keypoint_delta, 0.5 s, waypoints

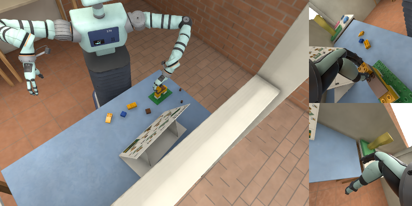R -499 751 579, 0 100 0, 2 0 -100, 81, tips 13 -10 103, 18 89 104, 3 89 105. L 83 1048 816, -1 100 0, 72 0 69, 27, tips 13 -19 104, 18 -58 105, 4 -58 105. Camera 1156, 5 83 55, 100 -6 0

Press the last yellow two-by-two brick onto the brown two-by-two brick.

R500500500t500500500 L500506500489501490510501511t501484496i500509498m500507498
